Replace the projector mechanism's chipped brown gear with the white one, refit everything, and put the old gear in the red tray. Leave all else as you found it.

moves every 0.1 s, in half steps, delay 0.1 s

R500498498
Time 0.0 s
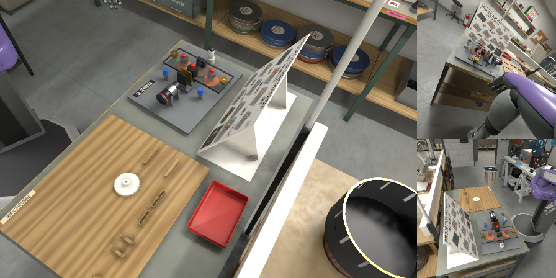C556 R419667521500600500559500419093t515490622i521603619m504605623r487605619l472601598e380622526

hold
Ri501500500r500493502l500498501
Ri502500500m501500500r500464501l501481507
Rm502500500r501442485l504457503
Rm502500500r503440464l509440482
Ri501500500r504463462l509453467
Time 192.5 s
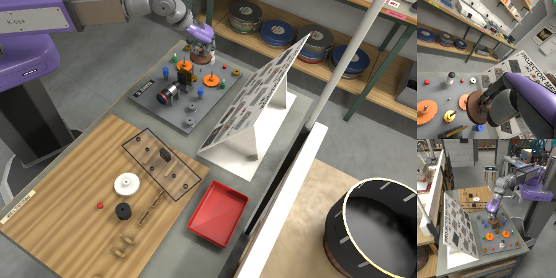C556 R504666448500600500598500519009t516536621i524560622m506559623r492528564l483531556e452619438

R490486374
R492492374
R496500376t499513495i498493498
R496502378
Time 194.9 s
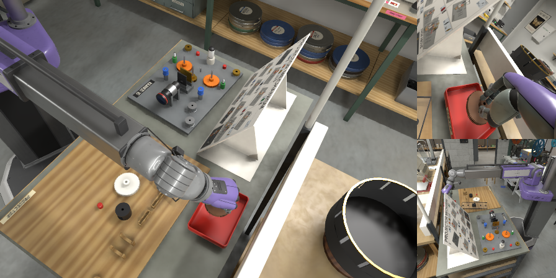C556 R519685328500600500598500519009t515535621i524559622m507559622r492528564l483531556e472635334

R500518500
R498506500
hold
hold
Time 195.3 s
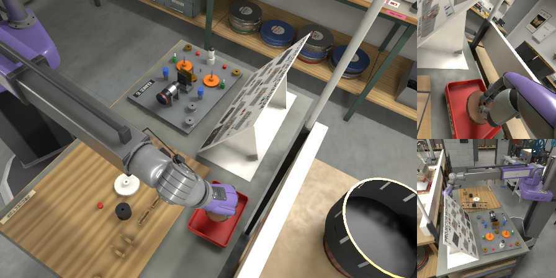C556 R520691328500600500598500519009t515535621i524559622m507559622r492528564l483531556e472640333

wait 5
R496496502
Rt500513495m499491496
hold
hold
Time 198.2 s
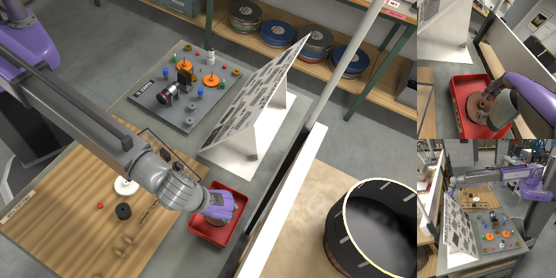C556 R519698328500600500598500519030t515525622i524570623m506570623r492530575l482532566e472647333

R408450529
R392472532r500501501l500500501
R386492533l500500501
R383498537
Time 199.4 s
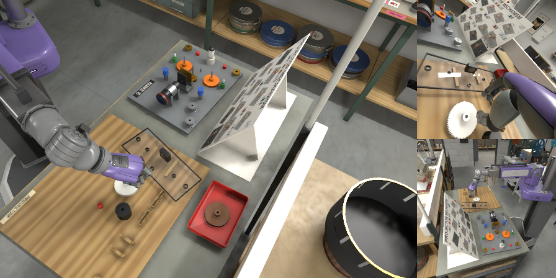C556 R459692347500600500598500518030t515525622i524570623m506570623r492531578l481532570e415640355

R476526506
R490516501
hold
hold
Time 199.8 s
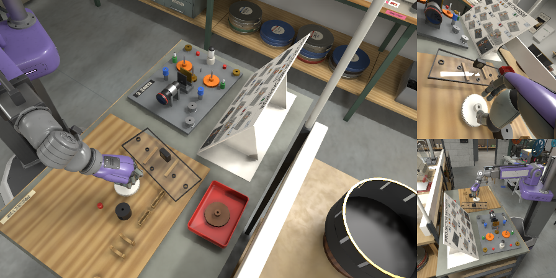C556 R454696348500600500598500518030t515525622i524570623m506570623r492531578l481532570e409643357

R498500500
hold
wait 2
R494508502
R492518505t500501500m500499500
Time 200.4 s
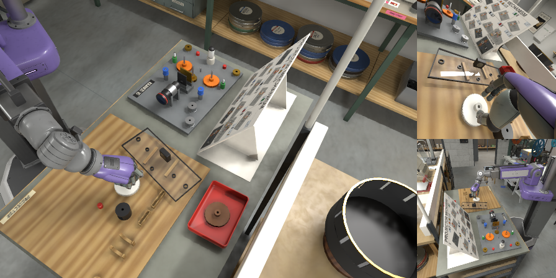C556 R454696348500600500598500518030t515525622i524570623m506570623r492531578l481532570e409644357

R492524505t500504500i500497500m500495500
R494520502t500508500i500494500m500492500
R496512500t500510501i500491500m500490501
Rt500503500i500491499m500496500
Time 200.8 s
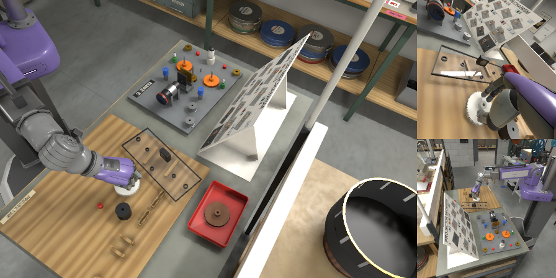C556 R453700349500600500598500518022t515529622i524567623m506565623r492531578l481532570e409647357

R498500500t500503500i500496500m500502500
Rt500499499i500498499
Rt500499500
R498496500
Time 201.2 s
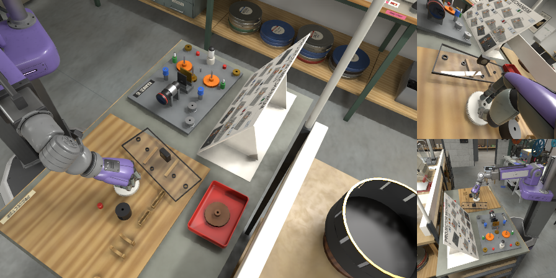C556 R453701349500600500598500518013t515533622i524560622m507563623r492531578l481532570e409648357

R496484500i500501501
R496470500
R496460500
R498462500i499498500
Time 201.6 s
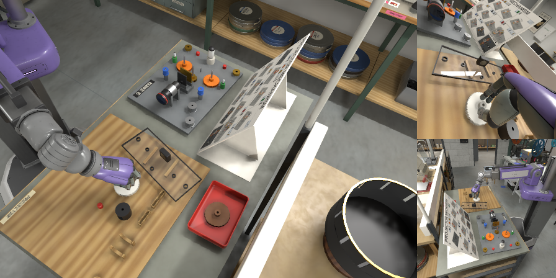C556 R453698349500600500598500518015t515532622i524561622m507564623r492531578l481532570e408646358

R498474500t501507498m500496499r500500499l501500500
Rt500502500m500498500r499500500
Rt500504500i500499500m500495500
Rt500502499i500498499m500499499r500500499
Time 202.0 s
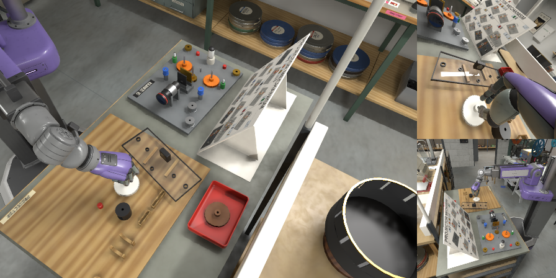C556 R453693349500600500598500518010t516536621i523559622m507562623r491532578l482532570e408641358

Rt501510497i499494499m499495498r501499496l501499497
Rt500500501i501500500m500498500r500500499l500500501
Rt500502500i500503501m500498500l500500501
R498500500t499496502i501503501m500502501r500500502l500501502
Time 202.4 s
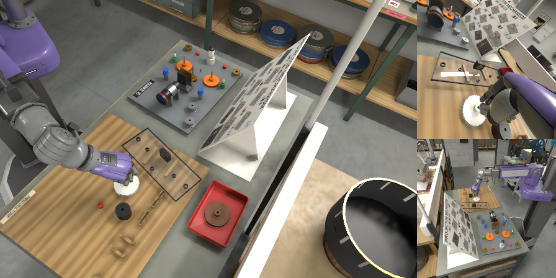C556 R453693349500600500598500518002t516540621i523556622m506558622r491531577l482532569e408641358

Rm500501501
hold
hold
hold
R500476500
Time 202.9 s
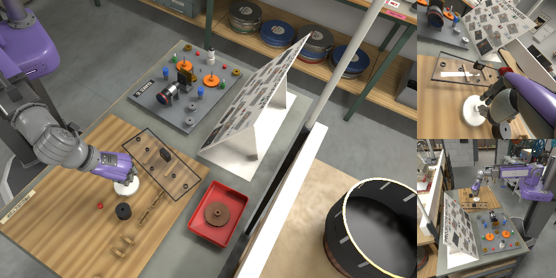C556 R453694349500600500598500518006t515537622i524558622m506559623r492531579l482532570e408642358

R502450506
R510422519
R517408537
R527410562
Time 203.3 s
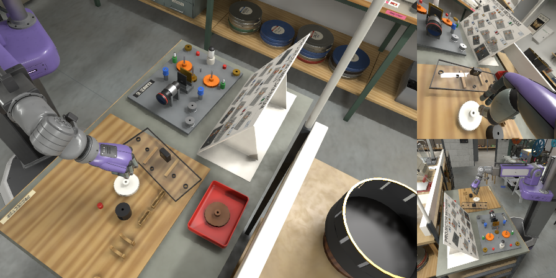C556 R454683351500600500598500518006t515537622i524558622m506559623r492531579l482532570e409635359

R537426583
R544450601
R547468609
R545482611
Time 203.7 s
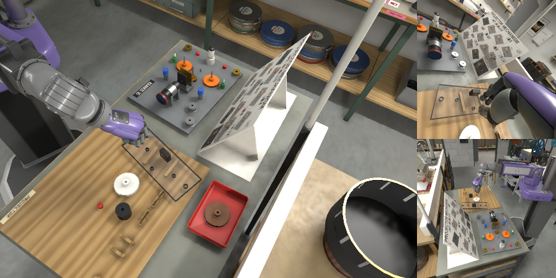C556 R462670368499600500598501518006t515537622i524558622m506559623r492531579l482532570e414623371

R541490611
R541498613500498498500
R545502617
R549502619
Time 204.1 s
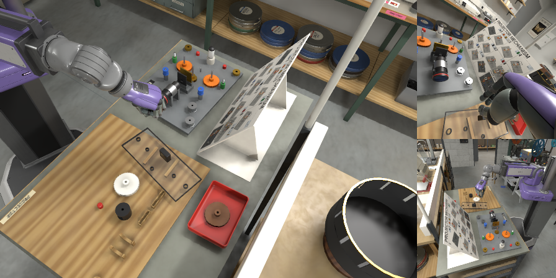C556 R471669390499600499598501518006t515537622i524558622m506559623r492531579l482532570e421622389

R551498616
R549496615
R549496617
R547496617
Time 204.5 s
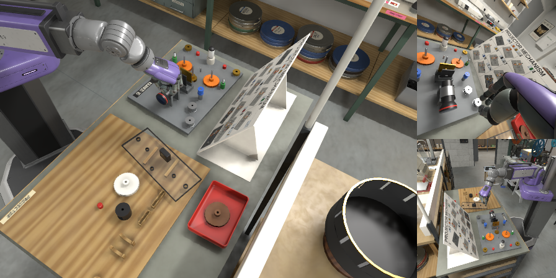C556 R482669413499600499598501518006t515537622i524558622m506559623r492531579l482532570e430622407

R545496617
R545498617
R545504617
R547506613
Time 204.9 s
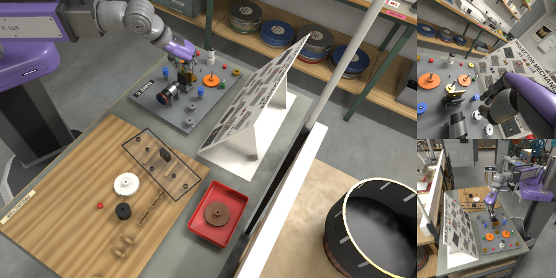C556 R492669436499600499598501518006t515537622i524558622m506559623r492531579l482532570e439621426

R546510607
R544522597
R537536589
R528550578
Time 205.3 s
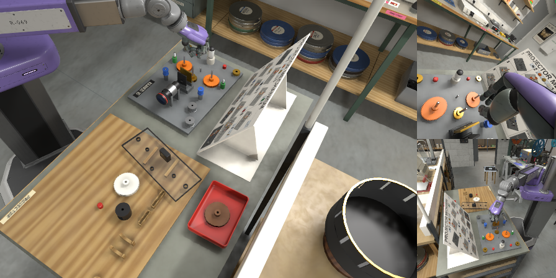C556 R501672456499600499598501518006t515537622i524558622m506559623r492531579l482532570e448623443

R521560567
R514568549
R509570533
R503560516
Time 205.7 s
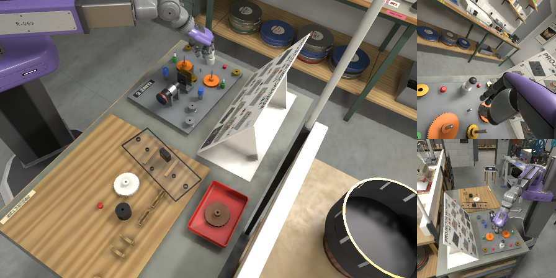C556 R505685469500600499598501518006t515537622i524558622m506559623r492531579l482532570e454633455

R500546504
R498524498
R500508498
hold
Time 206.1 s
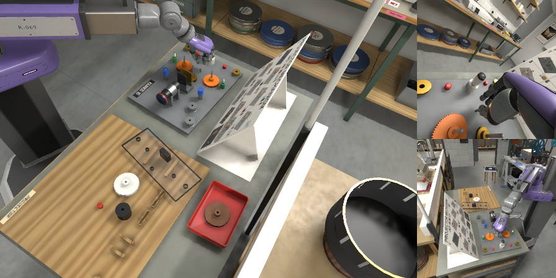C556 R506693470500600500598500518006t515537622i524558622m506559623r492531579l482532570e454641456

R500498496
hold
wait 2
R502498500
R504498500
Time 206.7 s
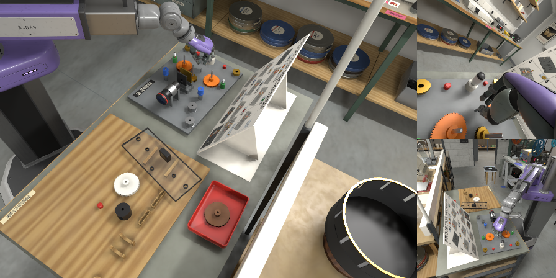C556 R506693470500600500598500518006t515537622i524558622m506559623r492531579l482532570e454641456

R504498500
hold
hold
hold
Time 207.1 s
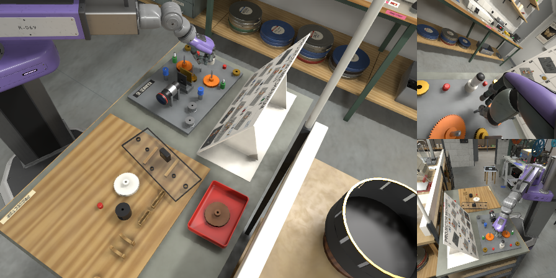C556 R507693470500600500598500518006t515537622i524558622m506559623r492531579l482532570e455641456

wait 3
R500500498
R500504498
R500506498
R498506500
R498506500
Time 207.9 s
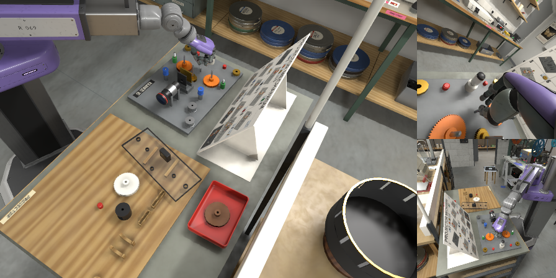C556 R507694470500600500598500518006t515537622i524558622m506559623r492531579l482532570e456642456

R498506500
R500506500
R500506498
R500504498
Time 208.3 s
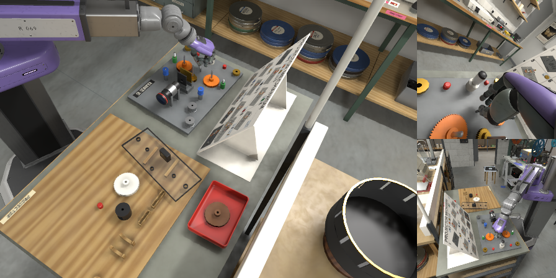C556 R507696470500600500598500518006t515537622i524558622m506559623r492531579l482532570e456643456

hold
hold
R498506498
R498514498
R498516498
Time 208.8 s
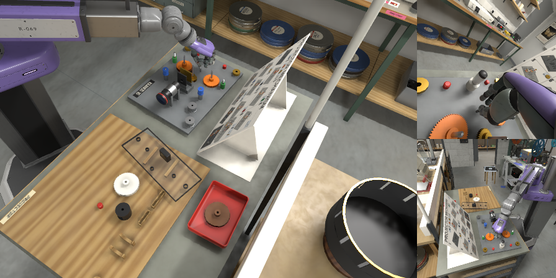C556 R507696470500600500598500518006t515537622i524558622m506559623r492531579l482532570e456644456

R498512498
hold
R500506496
hold
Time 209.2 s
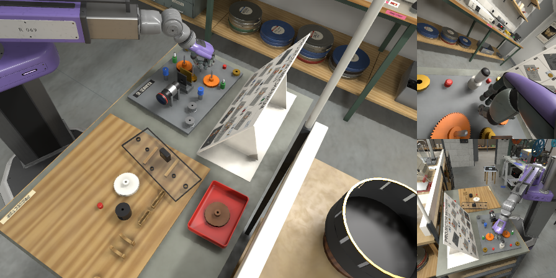C556 R507699470500600500598500518006t516537622i524558622m506559623r492531579l482532570e456646456

Rt498499500
Rt497499500
R500504498t496496500i500503501m500503500
R500506498t496491500i500507501m500506500
Rt496486500i500509501m500509500
Rt496485500i500509500m500509500
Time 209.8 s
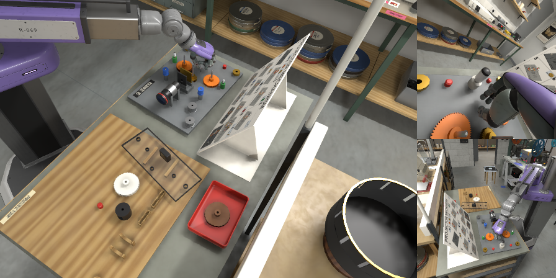C556 R507699470500600500598500518016t515531622i524563623m506563623r492531579l482532570e456646456

Rt500493500
Rt502500500
R498482500500498500500t502503500
R498456498500496500500
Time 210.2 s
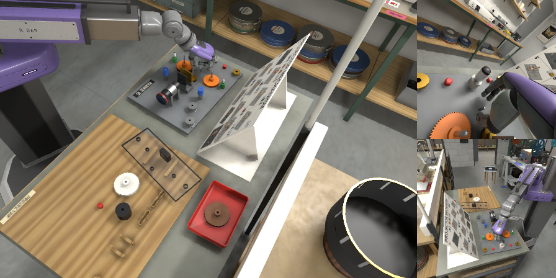C556 R507700470500600500598500518032t514523622i524570623m506570623r492531579l482532570e456647456

R493428490500492500500
R490406479500490500500
R489400459500488500500
R487406439500486500500
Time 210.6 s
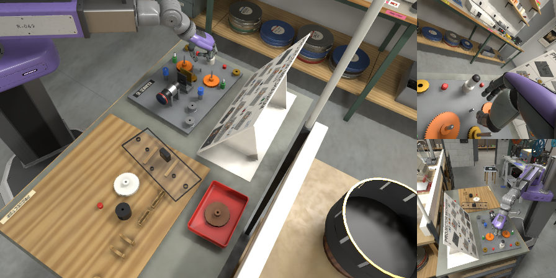C556 R506685467500600499597500524031t515525622i524570623m506570623r492531579l482532570e455637454

R482422419498484500500t500502500i500499500m500498500
R473438406498484500500t501502500i499501500m500498499r500500499
R466456396498484500500t501508499i499498500m500495499r500499497l501500498
R463472389498484498500t500501500i500499500m500499500r500500499l501500500
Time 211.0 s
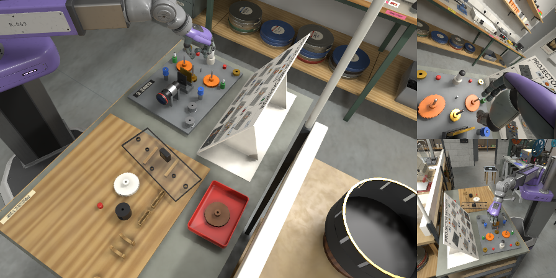C556 R502671451501600498594500534028t515526622i524570623m506569623r492531578l482532570e452624440

R467488386498484498500t500502500i501500500m500499500
R471494386496486500500t500497501i500499501m500501501
R471500388496486500500i500499500m500501500l500500501
R471500390496486500500
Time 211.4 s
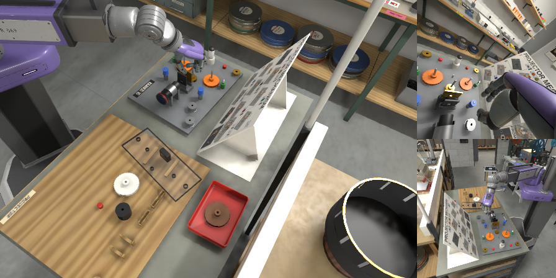C556 R496669430502600497590500543025t515528622i524569623m506567623r492531578l482532570e447621421

R469500388498486498500
R469500386498486498500
R469502386496488500500
R473500386496488500500
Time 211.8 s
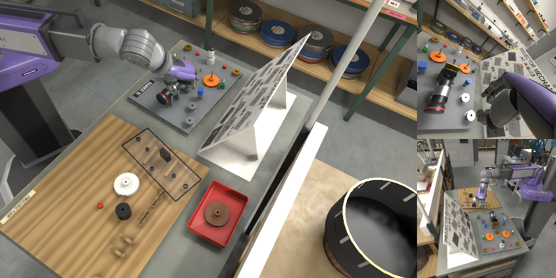C556 R490669408504600496585499552026t515527622i524568623m506568623r492531578l482532570e443622402

R473502390496486500500
R470508394498486498500
R466524400498486498500
R467540406498486498500
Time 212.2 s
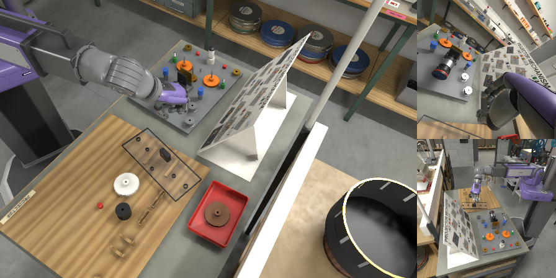C556 R484670386505600495580499560026t515527622i524568623m506568623r492531578l482532570e440622383

R474556420496486500500
R481566437496486500500
R489564459498488500500
R494552478
